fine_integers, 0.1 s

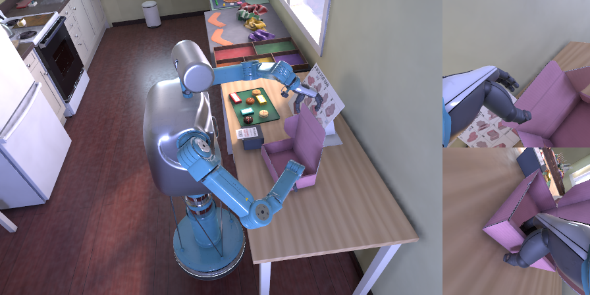R 472 -129 28, 25 -15 -96, 3 99 -14, 38, tips 15 19 124, 21 72 125, 3 72 125. L 554 29 347, 8 -1 -100, -99 12 -9, 62, tips 15 -8 124, 21 -85 125, 4 -85 125. Base. Camera 133 -968 1166, 2 72 -70, 99 -11 -9
47242,-12863,2824,182,28788,-2123,3817,1533,1860,12425,2055,7172,12531,350,7180,12464,55436,2877,34749,-20426,23080,-962,6185,1492,-840,12438,2103,-8508,12542,406,-8541,12536,0,0,0

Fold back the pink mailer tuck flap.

47139,-12742,1788,198,28757,-2105,6801,1537,114,12424,2105,8973,12531,405,8941,12523,55169,2930,32515,-20456,23050,-976,6215,1499,-808,12438,2105,-8526,12542,405,-8523,12533,1,-6,0
